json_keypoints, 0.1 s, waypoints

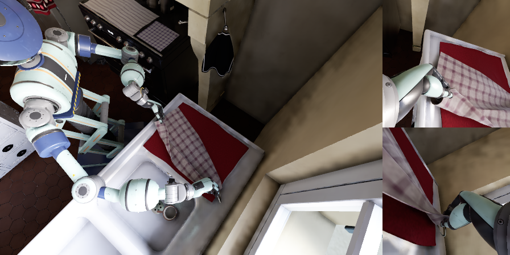R 750 -561 967, 54 -31 -78, 81 46 37, 0, tips 16 40 125, 22 52 126, 3 49 125, -12 47 122. L 532 -175 960, 26 -85 -46, -57 -52 64, 0, tips 19 -42 126, 22 -54 127, 8 -51 128, -13 -47 122. Camera 606 -625 1842, 8 41 -91, 99 -12 4
{"right": {"points": [685.2, -523.3, 1060.9, 741.7, -565.6, 963.3, 757.9, -556.4, 970.7], "thumb": [16.1, 39.7, 125.3], "index": [21.6, 52.2, 126.2], "middle": [3.3, 49.1, 124.6], "ring": [-12.3, 47.2, 121.9]}, "left": {"points": [500.3, -73.2, 1015.6, 526.2, -180.0, 966.5, 537.6, -169.6, 953.8], "thumb": [19.4, -41.7, 126.0], "index": [22.3, -53.7, 126.7], "middle": [8.1, -50.6, 127.6], "ring": [-12.7, -47.0, 122.1]}}

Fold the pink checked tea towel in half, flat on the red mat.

{"right": {"points": [698.5, -512.8, 1064.7, 747.9, -560.2, 965.6, 764.9, -550.4, 971.5], "thumb": [19.0, 74.6, 107.9], "index": [18.5, 30.2, 115.5], "middle": [4.4, 41.7, 120.5]}, "left": {"points": [521.3, -53.8, 1018.1, 549.6, -162.2, 974.1, 558.8, -152.1, 959.5], "thumb": [18.7, -78.9, 108.1], "index": [18.6, -30.5, 116.3], "middle": [5.4, -38.0, 120.7]}}
